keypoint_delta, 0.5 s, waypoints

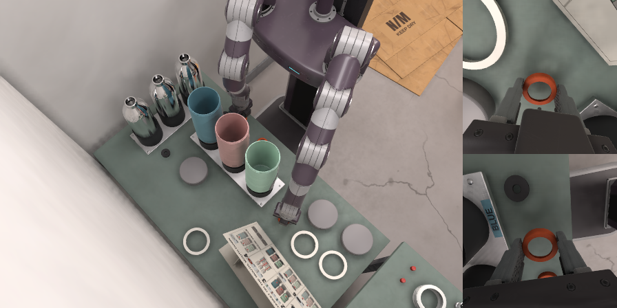R -16 1515 732, 0 100 -1, 71 1 70, 50. L 156 1545 291, 0 100 0, -92 0 39, 50. Base. Camera 1574, -4 94 35, 100 4 0

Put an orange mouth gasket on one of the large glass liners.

R496307503508500509494499495 L504422502509500495491500504 B500500500
